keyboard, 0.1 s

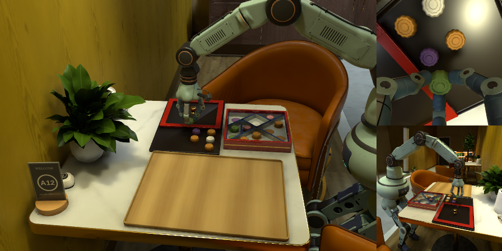R -11 716 1278, -1 100 0, -95 -1 -31, 25, tips 0 -19 147, 18 11 147, -18 10 147. Base. Camera 1538, -1 50 86, 100 2 0

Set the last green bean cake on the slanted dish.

> d18 s5 e3 x14
